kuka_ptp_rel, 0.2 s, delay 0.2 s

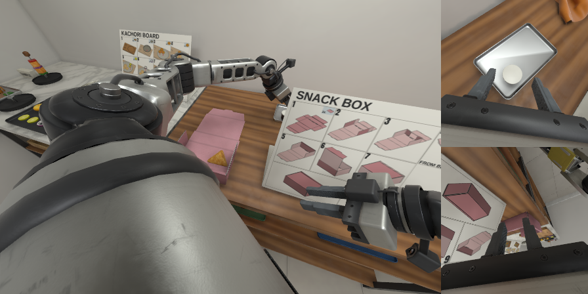R joints 92 30 -101 116 108 -42 -33, 318 58 968, -20 64 -74, -96 -29 0, 30. L joints 67 58 -70 74 -96 45 -8, 627 368 934, 63 -22 -74, -33 -94 0, 67. Torso joints 417. Base. Head 56 49. Camera 83 64 1287, 37 54 -76, 83 -56 0

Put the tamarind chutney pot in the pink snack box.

R: PTP_REL {A1 0.04, A2 0.01, A3 -0.02, A4 0.08, A5 -0.06, A6 0.04, A7 0.09}
L: PTP_REL {A1 -1.07, A2 -2.92, A3 -0.13, A4 -4.16, A5 0.38, A6 -1.67, A7 -2.09}
